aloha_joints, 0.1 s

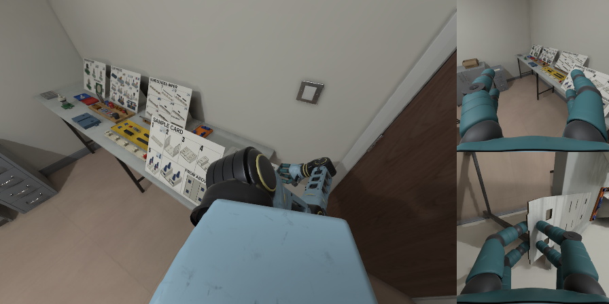R joints -39 4 107 66 -100 87 84, -109 -605 6, 64 -28 -71, 66 -28 70, 8, tips 19 -11 131, 19 13 132, -19 13 131, -19 -11 132. L joints 35 82 -9 134 -73 27 -96, 452 140 517, 62 -78 -7, -78 -62 -6, 112, tips 19 66 131, 19 -66 131, -19 -66 131, -19 66 131. Torso joints 757. Base. Head -80 44. Camera 64 -81 642, 13 -71 -70, -98 -18 0
[0.607, 1.439, -0.156, 2.344, -1.276, 0.472, -1.674, 1.00, 0.019, 0.066, 0.131, 0.019, -0.066, 0.131, -0.019, -0.066, 0.131, -0.019, 0.066, 0.131, -0.673, 0.067, 1.873, 1.148, -1.745, 1.524, 1.464, 0.07, 0.019, -0.011, 0.131, 0.019, 0.013, 0.132, -0.019, 0.013, 0.131, -0.019, -0.011, 0.132, 0.757, 0.000, 0.000, 0.000, -1.394, 0.769]

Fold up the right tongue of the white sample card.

[0.616, 1.434, -0.162, 2.343, -1.282, 0.477, -1.669, 1.00, 0.019, 0.066, 0.131, 0.019, -0.066, 0.131, -0.019, -0.066, 0.131, -0.019, 0.066, 0.131, -0.732, 0.027, 1.739, 1.435, -1.984, 1.499, 1.775, 0.00, 0.019, 0.014, 0.117, 0.019, -0.020, 0.110, -0.019, -0.022, 0.109, -0.019, 0.024, 0.108, 0.757, 0.000, 0.000, 0.000, -1.393, 0.769]
